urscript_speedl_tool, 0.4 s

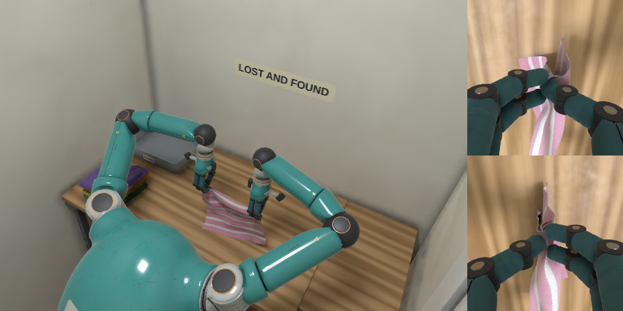R 119 923 838, 0 100 -1, -52 0 -85, 0, tips 0 -8 143, 12 8 145, -12 8 145. L -68 924 957, -1 100 0, 53 0 85, 0, tips 0 5 142, 12 -5 144, -12 -6 144. Base. Camera 1885, 2 63 78, 100 -4 0

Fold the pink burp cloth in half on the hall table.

speedl(in_tool([0.002, -0.079, 0.076, 0.00, 0.00, 0.00]), a=5) # right
rq_move(255) # right
set_thumb([0.000, 0.000, 0.000]) # right
set_index([0.000, 0.000, 0.000]) # right
set_middle([0.000, 0.000, 0.000]) # right
speedl(in_tool([0.004, 0.076, 0.084, 0.00, 0.00, 0.00]), a=5) # left
rq_move(254) # left
set_thumb([0.000, 0.000, 0.000]) # left
set_index([0.000, 0.000, 0.000]) # left
set_middle([0.000, 0.000, 0.000]) # left
set_base([0.000, 0.000, 0.000])
